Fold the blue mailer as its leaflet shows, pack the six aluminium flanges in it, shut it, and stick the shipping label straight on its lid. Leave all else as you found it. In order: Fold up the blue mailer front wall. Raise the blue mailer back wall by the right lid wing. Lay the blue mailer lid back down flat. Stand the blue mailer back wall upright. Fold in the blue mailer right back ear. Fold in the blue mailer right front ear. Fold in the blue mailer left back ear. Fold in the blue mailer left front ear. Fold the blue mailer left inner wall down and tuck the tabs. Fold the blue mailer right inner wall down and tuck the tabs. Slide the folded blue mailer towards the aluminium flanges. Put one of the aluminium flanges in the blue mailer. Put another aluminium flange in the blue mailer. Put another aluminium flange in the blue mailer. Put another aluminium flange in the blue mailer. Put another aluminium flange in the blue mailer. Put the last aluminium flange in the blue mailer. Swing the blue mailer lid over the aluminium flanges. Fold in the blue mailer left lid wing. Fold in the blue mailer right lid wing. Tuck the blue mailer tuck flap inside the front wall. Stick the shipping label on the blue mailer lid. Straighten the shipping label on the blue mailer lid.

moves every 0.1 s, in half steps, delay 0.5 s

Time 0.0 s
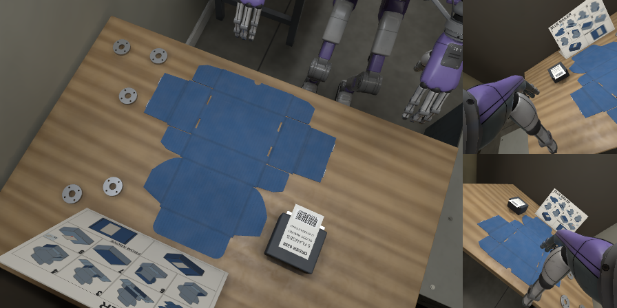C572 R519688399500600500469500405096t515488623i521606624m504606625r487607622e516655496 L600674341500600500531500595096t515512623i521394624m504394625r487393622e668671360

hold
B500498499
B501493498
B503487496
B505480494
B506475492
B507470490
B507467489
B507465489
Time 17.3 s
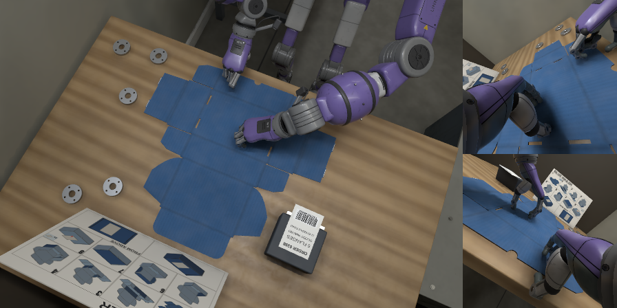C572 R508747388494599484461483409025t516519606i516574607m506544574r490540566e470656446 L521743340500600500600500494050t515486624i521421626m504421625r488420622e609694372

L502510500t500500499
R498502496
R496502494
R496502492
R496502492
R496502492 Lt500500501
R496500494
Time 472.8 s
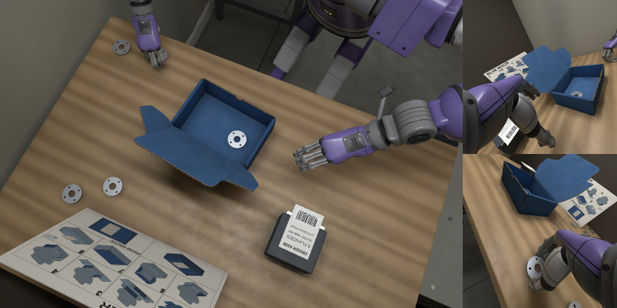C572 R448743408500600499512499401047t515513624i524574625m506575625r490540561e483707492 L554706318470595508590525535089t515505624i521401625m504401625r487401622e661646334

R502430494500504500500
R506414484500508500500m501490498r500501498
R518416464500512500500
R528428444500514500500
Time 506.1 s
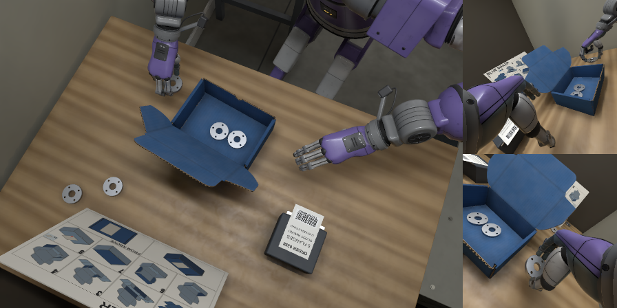C572 R465723373500600499467499406048t515515624i523578626m506577625r490542560e464706464 L554706318470595508590525535089t515505624i521401625m504401625r487401622e661646334

R528516464
R514546476
R506578486
R504580494
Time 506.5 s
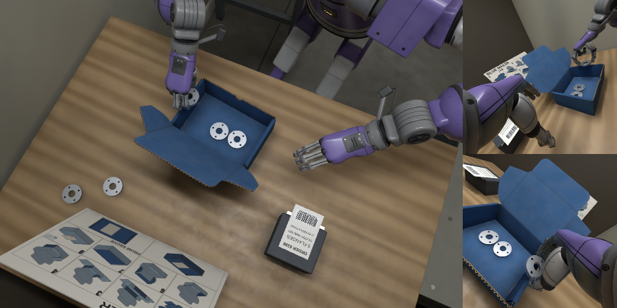C572 R478721360500600499468499405048t515515624i523578626m506577625r490542560e465712443 L554706318470595508590525535089t515505624i521401625m504401625r487401622e661646334

R502564500
R502544500
R502532502
R500518502t500504500i500497500m500498500
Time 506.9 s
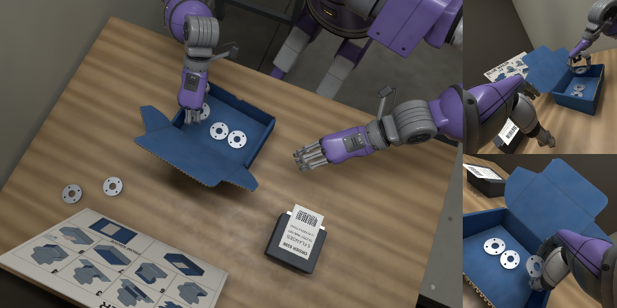C572 R482728354500600499468500405048t515515624i523578626m506577625r490542560e467715439 L554706318470595508590525535089t515505624i521401625m504401625r487401622e661646334

Rm500498500
hold
hold
hold
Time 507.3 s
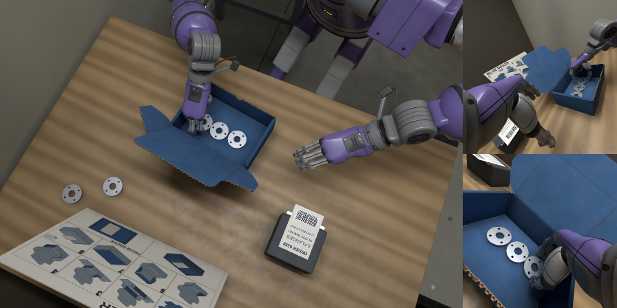C572 R483740353500600499468499405042t515519624i523576626m506576625r490542560e471720444 L554706318470595508590525535089t515505624i521401625m504401625r487401622e661646334

R500508502
R500512502
R500500500500500500500
Rt500503500i500497500m500497500
hold
Ri500498499
R500502502
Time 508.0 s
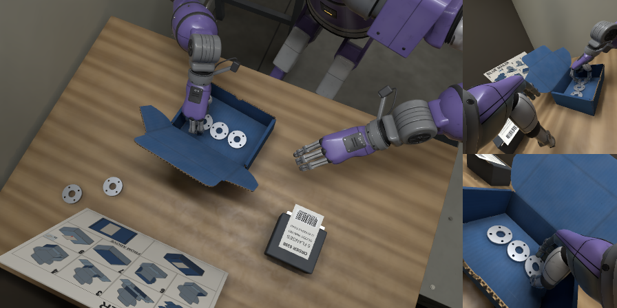C572 R483741353500600498468498405040t515520624i523575626m506575625r490542560e472721445 L554706318470595508590525535089t515505624i521401625m504401625r487401622e661646334

hold
R500500500
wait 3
R500500500
hold
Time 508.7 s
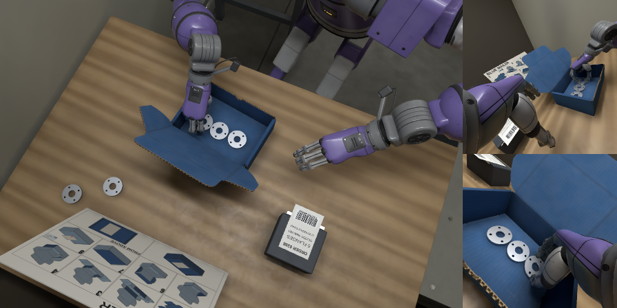C572 R483741353500600498468498405038t515521624i523572625m506575626r490542560e472721445 L554706318470595508590525535089t515505624i521401625m504401625r487401622e661646334

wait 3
Rt500501500m500499499r500500501
Rt500495500i500505500m500503499r500499503
Rt500489501i500510501m500509500r500499505
Rt500487500i500512500m500511500r500499505
Rt500489500i500508500
Rt500495500
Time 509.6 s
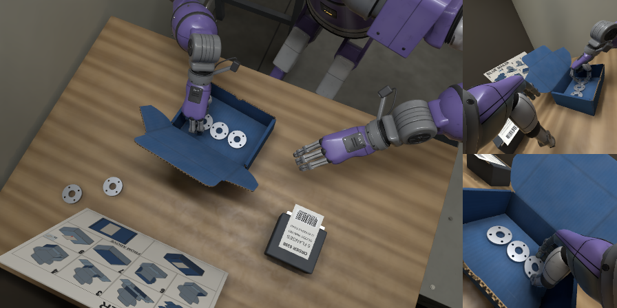C572 R483741353500600498468498405037t515522624i523572625m506574626r490542560e472720445 L554706318470595508590525535089t515505624i521401625m504401625r487401622e661646334

Rt500498500
hold
hold
hold
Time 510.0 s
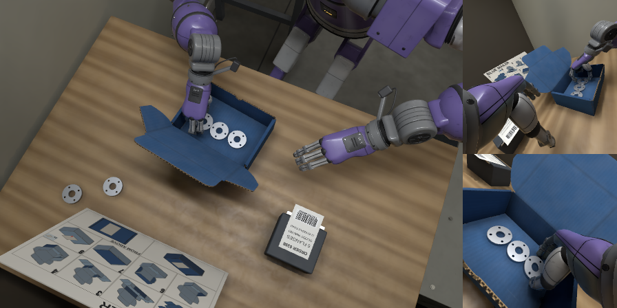C572 R483741353500600498468499405053t515513625i523581625m506582625r490540565e472720445 L554706318470595508590525535089t515505624i521401625m504401625r487401622e661646334

R500480500i500501500m500501500 L500502502498504500500
R500456502t500499500 L500504502494510500500
R498428508 L502508504492518500500
R492414516 L502510504490522498500
R480428534502500500500 L504512506488524498500
R464456552t500499500i500501500m500501500 L504512506488524500500
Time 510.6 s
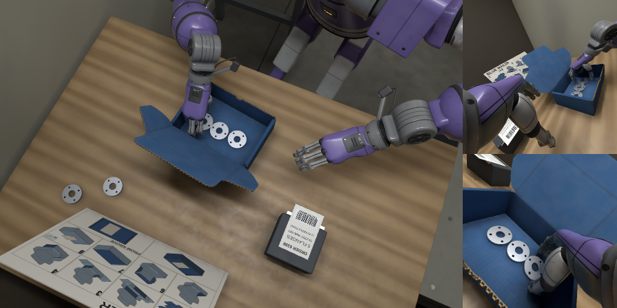C572 R483741354500600498468499405062t515508625i523585625m506585625r490540566e472720445 L554706318470595508590525535089t515505624i521401625m504401625r487401622e661646334

R442478562 L504512504488524500500
R426492563i500501500 L502514504488524498500
R412496561 L502516502490524498500
R404498555 L504516498492524498500
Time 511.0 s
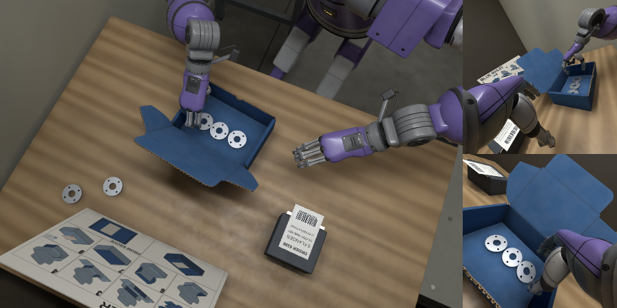C572 R482726356500600498468498405063t515508625i523586625m506586625r490540566e467715442 L555708319472596506594526521089t515505624i521401625m504401625r487401622e661647333

R404502543500500502500 L506516496496526498500
R406506531500498502500 L506518494498526500500
R406506519500496500500 L504520494500526500500
R406506511500496500500 L506522496500526500500
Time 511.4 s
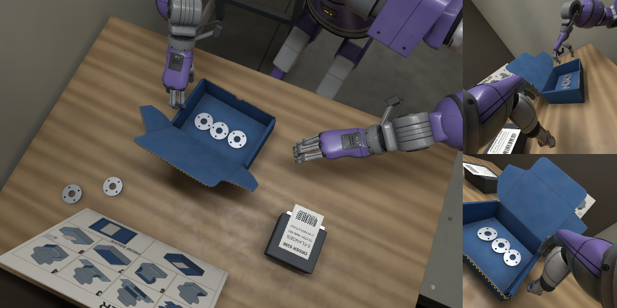C572 R471721367500600499468499405065t515507625i523586625m506587625r490540566e464709455 L555710320473596503596527503089t515505624i521401625m504401625r487401622e661651332

R400508505500496502500 L506522496500528500500
R400510499500496502500 L508522494500526500500
R408510491500496500500 L506522494500524498500
R424510487 L504520494500520498500
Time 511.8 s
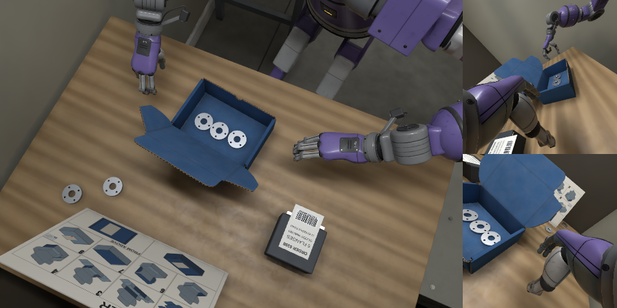C572 R450722377500600499469499405065t515507625i523587625m506587625r490540566e463701470 L556714319474597504595526484089t515505624i521401625m504401625r487401622e661659330

R440508488500498502500 L504514494500514500500
R458506490 L504508494500510500500
R480504494
R494502498
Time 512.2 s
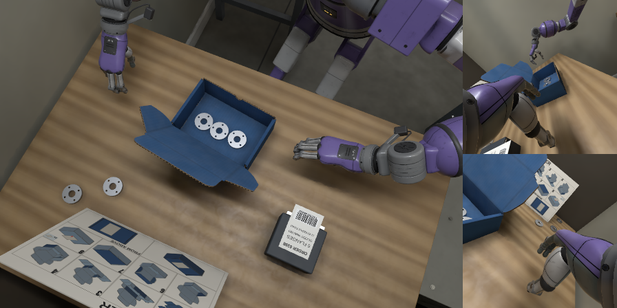C572 R429723378500600499472499404065t515507625i523587625m506587625r490540566e461699467 L558718319475596509590527466089t515505624i521401625m504401625r487401622e658667328

hold
hold
B500500501
B503497510
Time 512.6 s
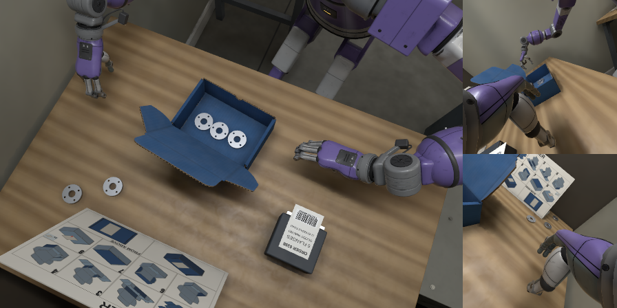C572 R416725376500600498474499403065t515507625i523587625m506587625r490540566e458699459 L559721317477596512586526455089t515505624i521401625m504401625r487401622e656674326

B508491527
B514485544
B518481557
B519480561
B518481559
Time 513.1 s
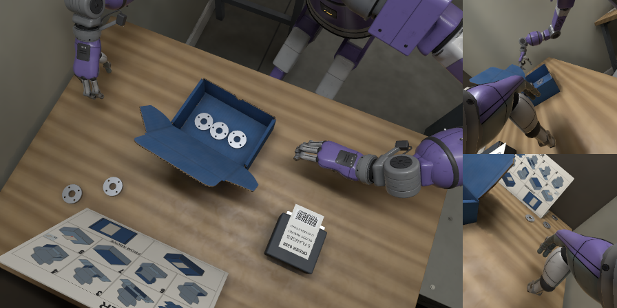C572 R415725375499600499474498403065t515507625i523587625m506587625r490540566e458699458 L559722317477597512585526455089t515505624i521401625m504401625r487401622e656674326

B515484550
B510489534
B505495516
hold
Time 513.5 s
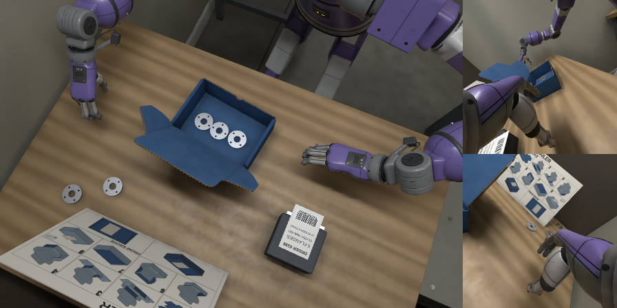C572 R415725357500600498485498401065t515507625i523587625m506587625r490540566e448699444 L564721315476597509590526465089t515505624i521401625m504401625r487401622e660674335

hold
hold
hold
hold
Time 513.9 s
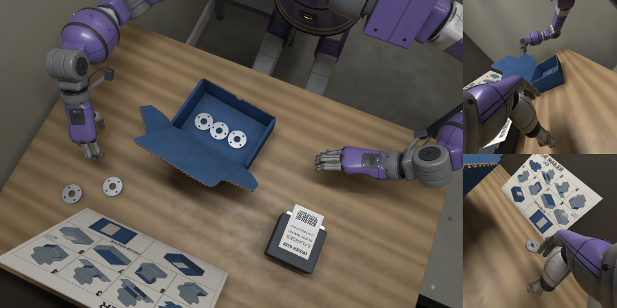C572 R417725331500600499501499400065t515507625i523587625m506587625r490540566e437699422 L571722313474597505594526480089t515505624i521401625m504401625r487401622e663674348

hold
R498502480
R496506456500498500500
R499514430
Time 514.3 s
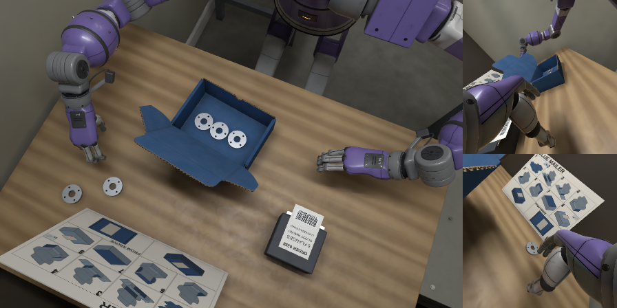C572 R418725331500600498501498400065t515507625i523587625m506587625r490540566e437699423 L572722313474597505594526480089t515505624i521401625m504401625r487401622e663674348

R499524420502498500500
R505534424502496500500
R512540436
R514544454
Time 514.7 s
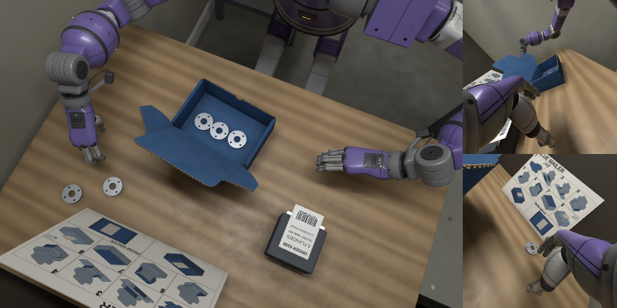C572 R418725330500600498501498400065t515507625i523587625m506587625r490540566e438699421 L572721314474597505594526480089t515505624i521401625m504401625r487401622e663674348

R514548468
R512544480
R510534488
R506518496
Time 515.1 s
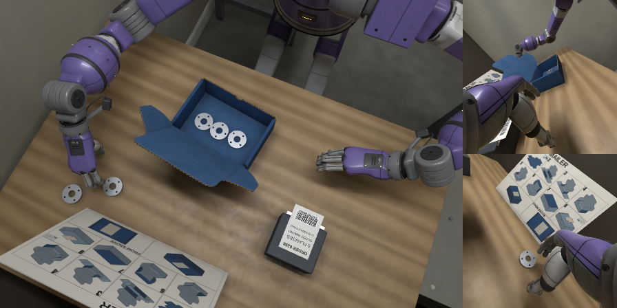C572 R418731313501600500503500400065t515507625i523587625m506587625r490540566e442701402 L572722313475597505594526480089t515505624i521401625m504401625r487401622e663674348

R502506498
hold
R500500500
Rt500501500i500499500m500499500
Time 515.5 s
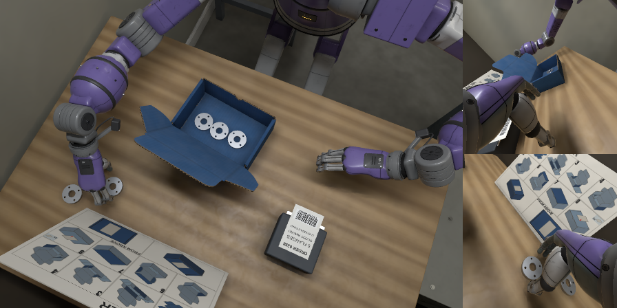C572 R421740307500600500503500400065t515507625i523587625m506587625r490540566e445703398 L572722313475597505594526480089t515505624i521401625m504401625r487401622e663674348

R500502500t500504500i500497500m500498500
R502504498t500502500
R502506498t500504500i500497500m500498500
R502506498t500511499i500494500m500494499r500500498
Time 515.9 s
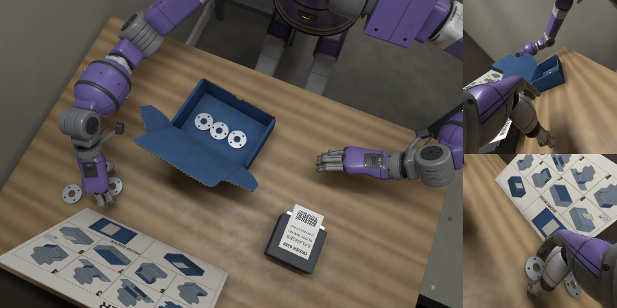C572 R421742306500600499503499400065t515507625i523587625m506587625r490540566e446704398 L572722313474597505594526480089t515505624i521401625m504401625r487401622e663674348

R502504498t500502500i500498500m500499500r500500501
Rt500498500i500501500r500500501
Rr500500501
hold
hold
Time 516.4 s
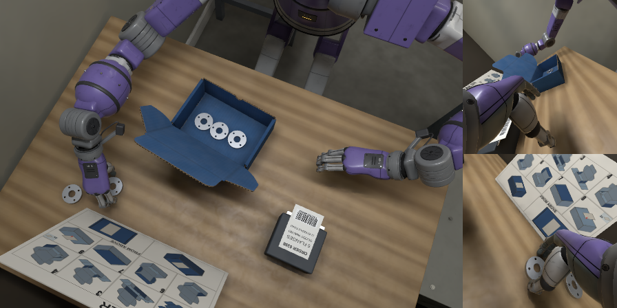C572 R422743306500600499503499400056t515512624i523582625m506583625r490540566e446704397 L572722313474597506594526480089t515505624i521401625m504401625r487401622e663674348

R500504500
R500510500
R500514500
R500516502
R500516502
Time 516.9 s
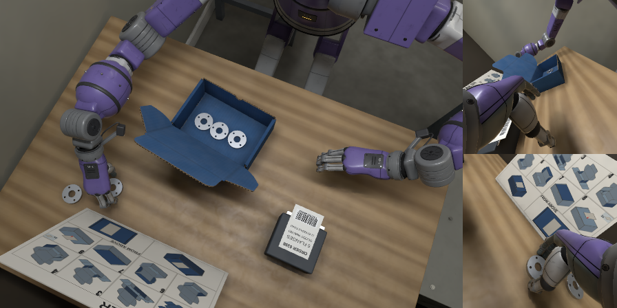C572 R422743306500600499503499400058t515511624i523583625m506584625r490540566e446704397 L572722313474597505594526480089t515505624i521401625m504401625r487401622e663674348

hold
Rm500499500
Rt500501500
hold
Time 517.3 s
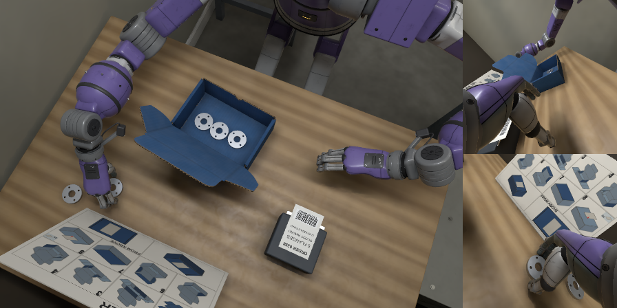C572 R422744305500600499503499400059t515510624i523583625m506584625r490540566e446705397 L572721314474597505594526480089t515505624i521401625m504401625r487401622e663674348

R500514502
Rm501499501
hold
Ri501501501
Rt500502501
Rt500504500i500497500m500497500
Rt500509500i500491499m500492500
R500516502t500512500i500489500m500489500
Rt500505500i499500500m500498500
Rt500511499i499500500m500498499r500500498
Rt501516498i499498499m500497498r500500497
Ri500496499m500495499r500500497
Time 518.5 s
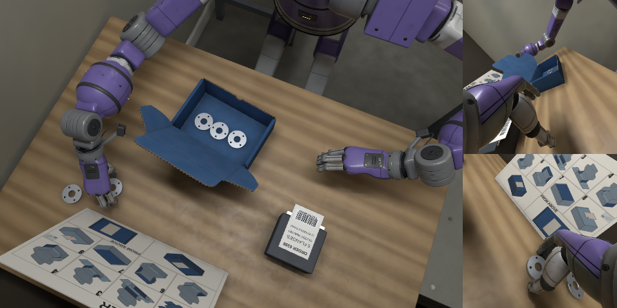C572 R422744306500600499503499400058t515510624i524582626m507583625r490540566e446705397 L572721314474597505594526480089t515505624i521401625m504401625r487401622e663674348

Rt501516498i500495499r500500497
R500514500t501516498i500495499m499494499r500500497
R502512498t500518498i499493500m499492499r500500497
R500510498r500500497
hold
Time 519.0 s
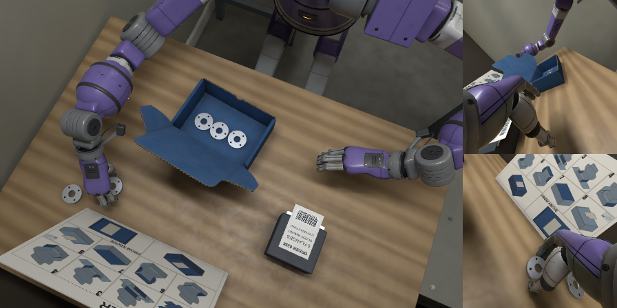C572 R422744306500600500503500400050t515512624i523577625m507577625r490540564e446704397 L572721314474597505594526480089t515505624i521401625m504401625r487401622e663674348

R500510500t501519497i500494499r500501497
hold
hold
R498500502t500516498i500496499m501495498r500501499
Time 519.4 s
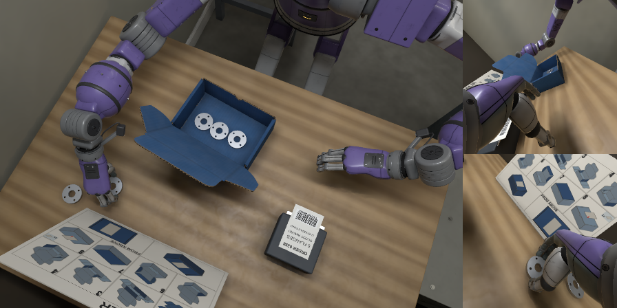C572 R422744306500600500503500400047t515513624i523575625m506576625r490540560e446704397 L572721314474597505594526480089t515505624i521401625m504401625r487401622e663674348

R494492512t500514499i500497500m501496499
R478490548t500511499i499497500m500496499r500501499
R465494582500498500500t500509499m500496499r500501499
R477496590500490500500t500508499
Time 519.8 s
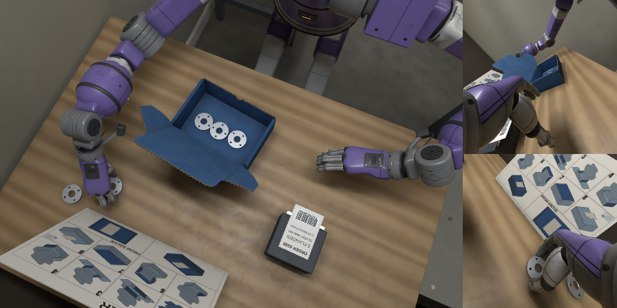C572 R422744306500600499503499400047t515513624i524575625m506576625r490541557e446705397 L572721314474597505594526480089t515505624i521401625m504401625r487401622e663674348

R501498578500482500500
R517500566500476498500t500507499i500496499r500500501
R524502564500470498500
R526502562500468500500i500497499r500499502
